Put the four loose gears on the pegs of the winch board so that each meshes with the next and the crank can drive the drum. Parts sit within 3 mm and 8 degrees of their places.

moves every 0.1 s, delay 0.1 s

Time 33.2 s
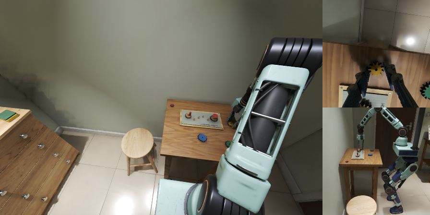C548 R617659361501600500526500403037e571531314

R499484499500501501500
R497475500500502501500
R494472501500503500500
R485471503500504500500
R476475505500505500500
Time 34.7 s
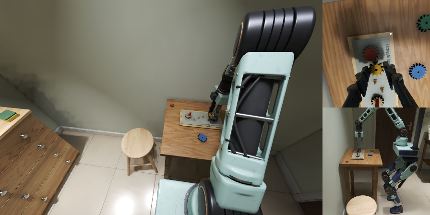C548 R581645369500600500500500400037e549520310

R500510501
R501503500
hold
hold
hold
R500501500
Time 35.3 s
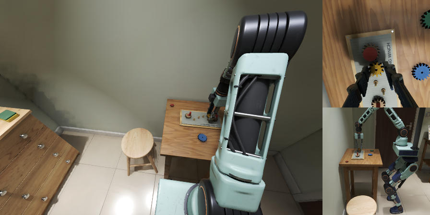C548 R581648369500600500500500400037e549521311

R500502500500500499500
R501503500
R501504500
R501505500
R500505500
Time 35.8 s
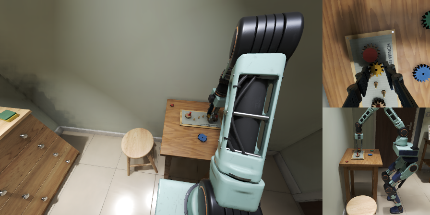C548 R581650369501600500500500400037e549522312

R499505500
R499505499
R499505500
R500505500
R501505500
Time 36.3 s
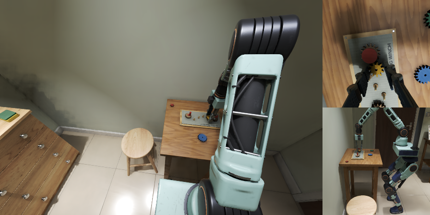C548 R581652369501600500500500400037e549523313

R501504500
R500504500
R500504499
R500505499
R500504499
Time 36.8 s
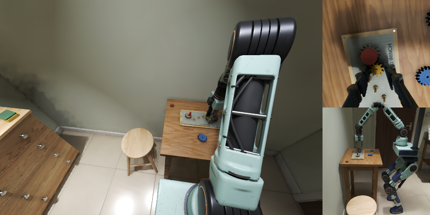C548 R581655369501600500500500400037e550524314

R501504499
R501503499
R501503499
hold
R500500500
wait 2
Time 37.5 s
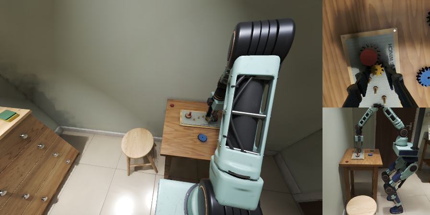C548 R581655369501600500500500400037e550524314

hold
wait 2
R501500499500504500500
R501500500500507500500
R501501500500508499500
R501501500500508499500
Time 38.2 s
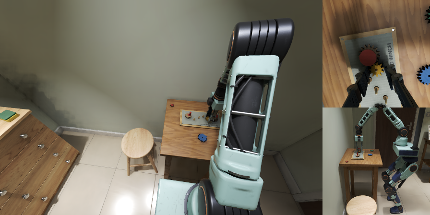C548 R581655369501600500493500400037e549524315

R501501499500505500500
hold
hold
R501501500500500500514
R501501500500500500511
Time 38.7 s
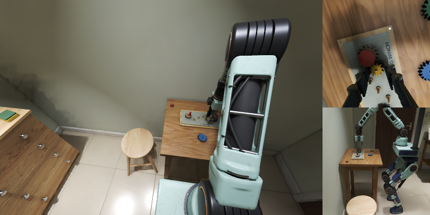C548 R581655369501600500488500401037e549524315

hold
hold
hold
hold
R500493500
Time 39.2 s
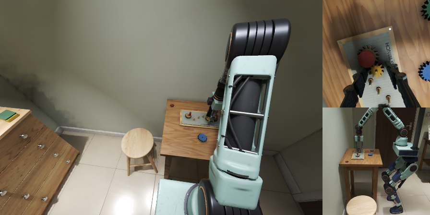C548 R581655369501600500487500401049e549524315

R500485499
R501477496500501500500
R501474493499502500503
R502479488499503500500
R504489483499505500505
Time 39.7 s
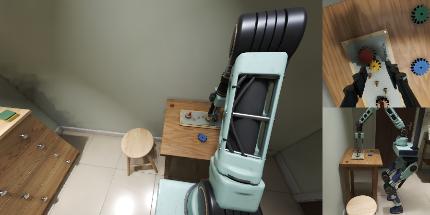C548 R581645366501600500485500401051e547519309

R506497479500506500500
R509500477500506500503
R513501473500506500500
R515501472500506500503
R517502470499507500500
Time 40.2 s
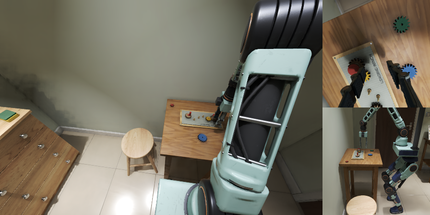C548 R587644352501600500474501404058e549514302

R517502469499507500500
R517503470500507500500
R516503471500507500500
R515504472499507500500
R514506473499507500505
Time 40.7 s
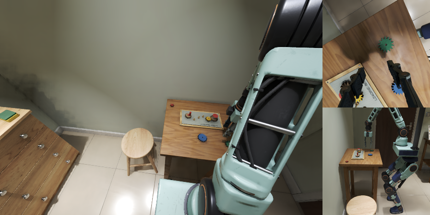C548 R596646336501600500461500408059e553511297

R513511474500507500500
R512516475500506500500
R507520482500504500497
R503522491
R501521496499501499500
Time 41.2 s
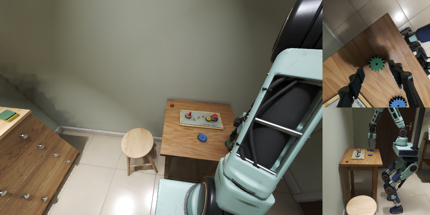C548 R600655326500600500453500412061e559514298

R501516499
R500509501500500500500
hold
hold
hold
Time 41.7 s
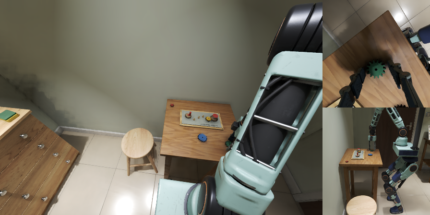C548 R601659326501600499453500412060e561516301

R500500500500500500481
hold
hold
hold
hold
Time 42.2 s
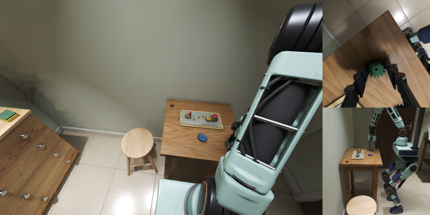C548 R601659326501600499453500412046e561516301

hold
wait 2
R500492500
R500485501
R498481505
R495480512
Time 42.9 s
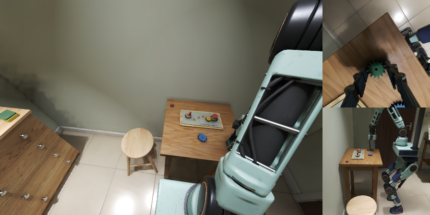C548 R600654327501600500453500412046e558513298

R491482520500501500500
R487485527500502500500
R485489531
R484493531500501500500
R484496531501501500500
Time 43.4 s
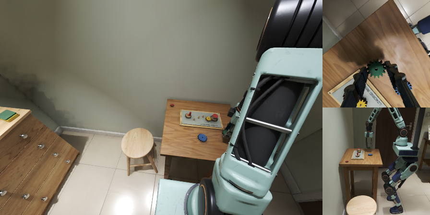C548 R594646341501600499451500413046e550513300

R484498531501502500500
R483499530
R481499529
R482499528500501500500
R482500528
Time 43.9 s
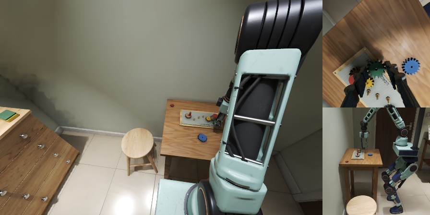C548 R584646357501600499448500414046e545517306

R483500529501501500500
R483500529
R484500529
R486502528
R490506521
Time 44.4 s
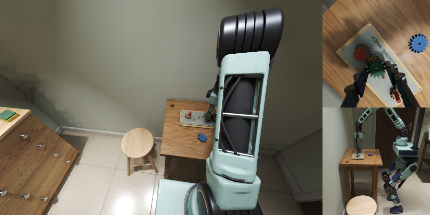C548 R575646372501600500448500415046e540522313

R494509515
R497507508
R499503502500501501500
hold
R501500500500500500500
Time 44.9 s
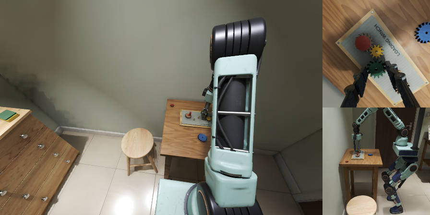C548 R574649376500600500447500415046e540525316

R500500500
R500500499
R500501498
R500503498
R500504499
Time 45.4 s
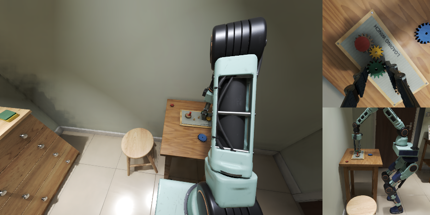C548 R574649376501600500447500415046e540525316

R500505499
R500504499
R500504500
R500505499
R501506499
